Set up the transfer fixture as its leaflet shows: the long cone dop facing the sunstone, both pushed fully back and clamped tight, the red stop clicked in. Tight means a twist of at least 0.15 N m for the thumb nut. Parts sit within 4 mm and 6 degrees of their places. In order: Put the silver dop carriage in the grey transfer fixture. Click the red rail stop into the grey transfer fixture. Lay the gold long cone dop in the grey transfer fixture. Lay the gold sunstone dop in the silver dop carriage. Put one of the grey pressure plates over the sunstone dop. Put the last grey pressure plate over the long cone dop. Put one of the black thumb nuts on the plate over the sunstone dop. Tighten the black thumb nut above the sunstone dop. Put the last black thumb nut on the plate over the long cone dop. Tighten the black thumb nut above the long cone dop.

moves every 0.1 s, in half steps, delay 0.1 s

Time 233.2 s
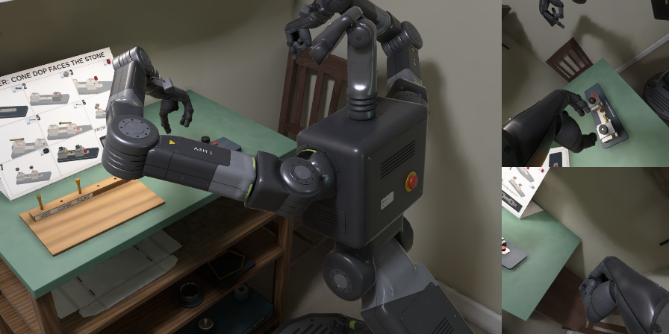C534 R535641609500600500428500570000t522544580i518548625m506544575r490540566l478538559e614632620 L455667548501600499433500426040t515481624i524426625m507425625r490460566l478461560e446628457

done
